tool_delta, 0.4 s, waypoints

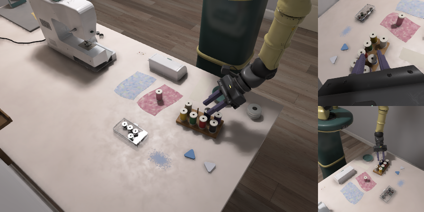R 151 685 589, -73 67 -13, -18 0 98, 35. Camera 1514, -3 75 66, 100 4 0

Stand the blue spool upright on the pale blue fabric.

R492501509
